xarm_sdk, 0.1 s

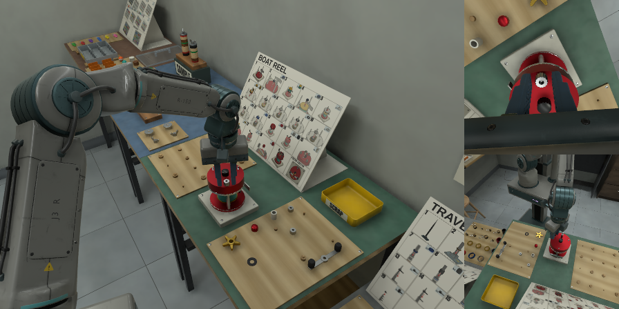R 445 406 125, -1 0 -100, -97 23 1, 25. Camera 266 -257 731, 23 76 -61, 94 -33 -5
arm.set_servo_cartesian([445.1, 406.0, 125.0, 179.6, -0.2, -103.3])
arm.set_gripper_position(192)

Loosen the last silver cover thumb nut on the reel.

arm.set_servo_cartesian([444.8, 406.2, 124.3, 179.6, -0.2, -114.9])
